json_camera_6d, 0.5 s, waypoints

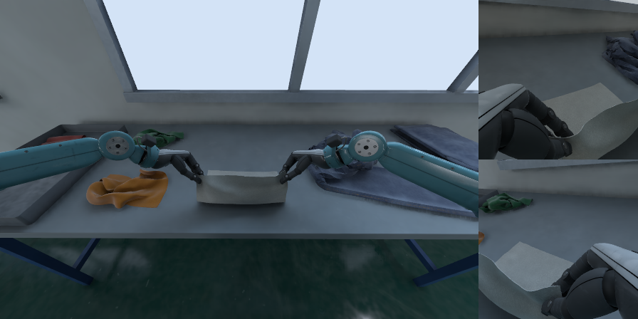R 134 58 490, -66 73 18, -23 -42 88, 0, tips 16 39 125, 21 51 126, 5 51 126. L -123 57 491, 66 73 17, -24 42 -88, 0, tips 13 -41 124, 23 -51 126, 2 -47 124. Base. Head 0 40. Camera 469, 0 -77 -64
{"right": {"position": [0.134, 0.058, 0.490], "rotation": [-0.717, -0.535, -0.447, -0.230, -0.423, 0.876], "gripper": 0.000, "thumb": [0.016, 0.039, 0.125], "index": [0.021, 0.051, 0.126], "middle": [0.005, 0.051, 0.126]}, "left": {"position": [-0.123, 0.057, 0.491], "rotation": [0.711, -0.538, -0.453, -0.241, 0.419, -0.875], "gripper": 0.000, "thumb": [0.013, -0.041, 0.124], "index": [0.023, -0.051, 0.126], "middle": [0.002, -0.047, 0.124]}, "base": [0.000, 0.000, 0.000], "head": [0.000, 0.699]}

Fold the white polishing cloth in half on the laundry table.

{"right": {"position": [0.136, 0.038, 0.531], "rotation": [-0.653, -0.722, -0.228, -0.079, -0.235, 0.969], "gripper": 0.000, "thumb": [0.019, 0.071, 0.111], "index": [0.019, 0.029, 0.116], "middle": [0.005, 0.041, 0.120]}, "left": {"position": [-0.123, 0.038, 0.531], "rotation": [0.654, -0.721, -0.231, -0.084, 0.234, -0.969], "gripper": 0.000, "thumb": [0.019, -0.070, 0.110], "index": [0.018, -0.030, 0.115], "middle": [0.005, -0.039, 0.120]}, "base": [0.000, 0.000, 0.000], "head": [0.000, 0.699]}
